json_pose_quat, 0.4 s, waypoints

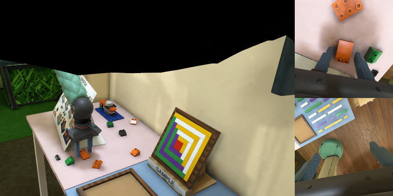R 600 -435 617, 0 0 -100, 0 -100 0, 110. L 530 316 25, 0 0 -100, -93 -37 0, 47. Base. Camera 423 -633 672, 35 86 -38, 93 -35 6
{"right": {"position": [0.600, -0.435, 0.617], "rotation": [0.001, -1.000, 0.000, 0.001], "gripper": 0.110}, "left": {"position": [0.530, 0.316, 0.025], "rotation": [0.002, 0.827, -0.562, -0.001], "gripper": 0.047}, "base": [0.000, 0.000, 0.000]}

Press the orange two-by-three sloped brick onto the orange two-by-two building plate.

{"right": {"rotation": [0.000, -1.000, 0.000, 0.001]}, "left": {"position": [0.531, 0.316, 0.020], "rotation": [0.002, 0.827, -0.562, 0.000]}}
